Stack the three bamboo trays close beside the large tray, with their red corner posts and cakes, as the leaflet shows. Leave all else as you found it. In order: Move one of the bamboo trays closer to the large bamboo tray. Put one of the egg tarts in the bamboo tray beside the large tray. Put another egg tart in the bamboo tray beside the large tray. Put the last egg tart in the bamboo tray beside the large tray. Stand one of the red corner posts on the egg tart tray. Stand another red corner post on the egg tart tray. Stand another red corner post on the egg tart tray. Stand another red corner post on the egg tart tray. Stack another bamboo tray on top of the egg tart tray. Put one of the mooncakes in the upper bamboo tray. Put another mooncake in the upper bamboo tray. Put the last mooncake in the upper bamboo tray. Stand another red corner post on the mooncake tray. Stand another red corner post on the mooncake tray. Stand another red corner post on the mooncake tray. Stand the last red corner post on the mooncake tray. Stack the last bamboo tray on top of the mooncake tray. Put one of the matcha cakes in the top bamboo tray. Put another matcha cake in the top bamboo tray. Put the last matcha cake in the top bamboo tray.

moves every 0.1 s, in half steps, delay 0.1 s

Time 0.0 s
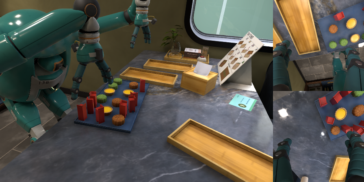C527 R466568393500600500557500582126t500425646i512574647m488574647e404541364 L506557507500600500443500418126t500575645i512426647m488426647e488533572

hold
B502502503
B508508510
B516515519
B524522527
B530528535
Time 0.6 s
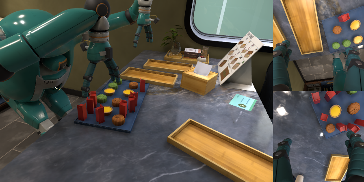C527 R479568399500600500552500585126t500425646i512574647m488574647e419541368 L513557516500600500447500415126t500575645i512426647m488426647e492533579

B533532539
B535534542
B535534542
B533532539
B529528535
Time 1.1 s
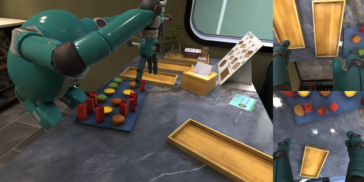C527 R518568423500600500539500592126t500425646i512574647m488574647e463541382 L534558543500600500461500408126t500575645i512426647m488426647e503533602

B524522529
B517516520
B509509511
hold
hold
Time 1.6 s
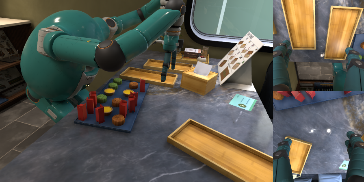C527 R533568435500600500533500595126t500425646i512574647m488574647e481541391 L541558556500600500467500405126t500575645i512426647m488426647e506533613

hold
hold
hold
hold
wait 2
Lt500505498i500495498m500495498
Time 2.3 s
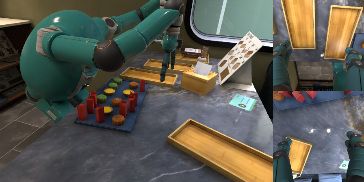C527 R532568434500600500533500595126t500425646i512574647m488574647e481541391 L540557556500600500467500406126t500575645i512426647m488426647e506533613

Lt500514492i500486493m500486493
Lt500522484i500477486m500477486
Lt500522482i500477484m500477484
Li500483488m500483488
Li500491493m500491493
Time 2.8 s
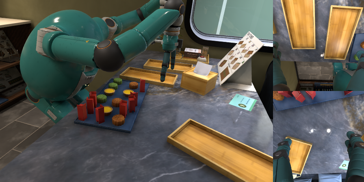C527 R532568434500600500533500595126t500425646i512574647m488574647e481541391 L540557556500600500467500406126t500599628i512401631m488401631e506533613

hold
hold
R494500495 L502500501500492500500e495490502
R486500488e486490484 L503500504500482500500
R479500480e476480472 L506498505500472500500e488480505
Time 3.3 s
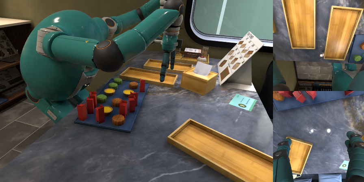C527 R531568433500600500533500595126t500425646i512574647m488574647e479540389 L541557556500600500473500404126t500602626i512398629m488398629e505531613

R476500477e470476470 L508500506500466500500
R474502476e467478468 L507500508500464500500
R473498478e466474470 L507498508500464500500e494492504
R471500477e465476471 L507498508500464500500
R474500476e464474473 L507496508500462500500e495494502
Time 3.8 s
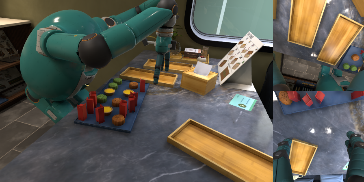C527 R524568427500600500533500595126t500425646i512574647m488574647e470534381 L543557558500600500506500400126t500602626i512398629m488397629e503528614

R475502474e465476476 L507500508500462500500
R475498474e464474478 L507498508500464500500e497500501
R474498476e463474479 L507500508500464500500
R472500475e462476481 L507502508500464500500
R474496476e462478481 L507498508501464498500
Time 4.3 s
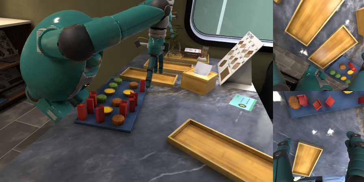C527 R517568420500600500533500595126t500425646i512574647m488574647e460527374 L545557560500600499540500409126t500602626i512397629m488397629e502527615

R474502476 L507500508500464500500
R476502477 L507498508500464500500
R474504476 L507500508500464500500
R475500474 L507498508500464500500
R475500474 L507500508500464500500
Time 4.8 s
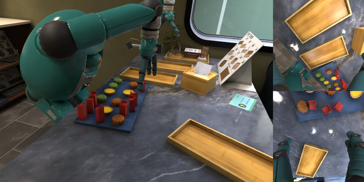C527 R510568413500600500533500594126t500425646i512574647m488574647e451526370 L547556562500600499569500428126t500602626i512397629m488397629e501526615

R472500475 L507500508500464500500
R472502475 L507498508500464500500
R474500476 L507498508502462501500
R474498476 L508500506502464501500
R474498476 L508502506500464500500
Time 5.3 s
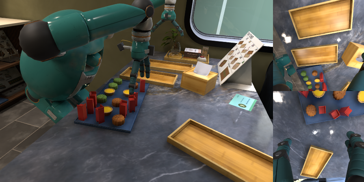C527 R502568407500600500533500595126t500425646i512574647m488574647e442526366 L549556564500600500590500456126t500602626i512397629m488397629e502527615

R473500478 L507502508500464500500
R473500478 L507502508500464500500
R473500478 L507504508500464500500
R474500476 L507506508500464500500
R475500474 L505506507500464500500
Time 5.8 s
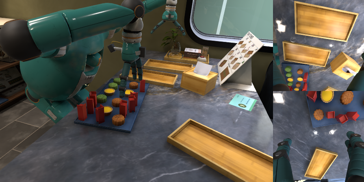C527 R495568400500600500533500595126t500425646i512574647m488574647e432525363 L551557567500600499599500489126t500602626i512397629m488397629e501526615

R475500474 L504506506501464498500
R474500476 L504506506501464498500
R474502476 L504506504500464500500
R476502477 L506506505500462500500
R476502477 L506506505500462500500
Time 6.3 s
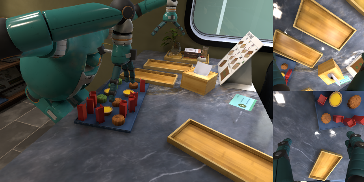C527 R488568394500600500533500595126t500425646i512574647m488574647e422524362 L552559568500600500597500524126t500602626i512397629m488397629e500526616

R474502476 L505506507500464500500
R473500478 L505506507500464500500
R473500478 L506506505500464500500
R473500478 L506506505500464500500
R474502476 L506506505500464500500
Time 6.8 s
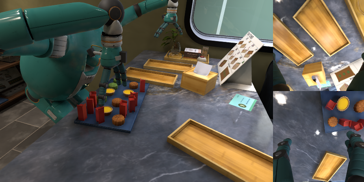C527 R481569387500600500533500595126t500425646i512574647m488574647e412523363 L553561570500600500583500555126t500602626i512397629m488397629e500526616

R474502476 L505506507500464500500
R474500476 L505506507500464500500
R471500477 L505506507500464500500
R471500477 L508506506500464500500
R472500475 L508506506500462500500
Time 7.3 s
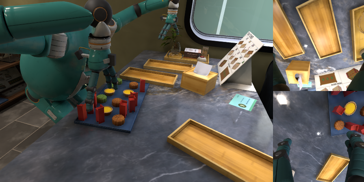C527 R474569381500600500533500595126t500425646i512574647m488574647e404522364 L555562572500600500562500578126t500602626i512397629m488397629e499526616

R474498476 L506506505500464500500
R476498477e471502508 L505506507500468500500
R479500480 L505504507500470500500
R485500486 L504504504500476500500
R489502490 L504502502500484500500
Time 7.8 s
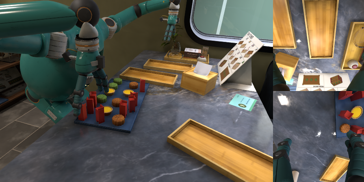C527 R468569375500600500533500595126t500425646i512574647m488574647e394521367 L557564573500600500533500594126t500602626i512397629m488397629e499527616

L502502501500492500500
R499500497
hold
R500500500
L499504502
L501520503
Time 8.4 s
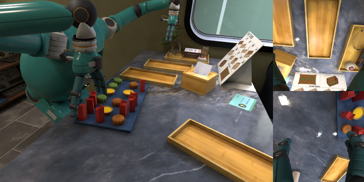C527 R467569374500600500533500595126t500425646i512574647m488574647e393521367 L557564574500600500530500595126t500602626i512397629m488397629e499527616

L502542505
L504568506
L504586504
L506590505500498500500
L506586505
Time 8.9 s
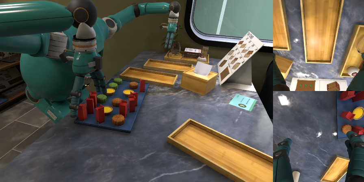C527 R467569374500600500533500595126t500425646i512574647m488574647e393521367 L558580575500600500530500595126t500602626i512397629m488397629e497527618

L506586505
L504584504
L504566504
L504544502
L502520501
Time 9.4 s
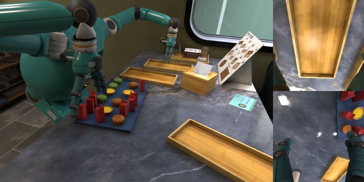C527 R467569374500600500533500595126t500425646i512574647m488574647e393521367 L559601576500600500529500596126t500602626i512397629m488397629e499531618

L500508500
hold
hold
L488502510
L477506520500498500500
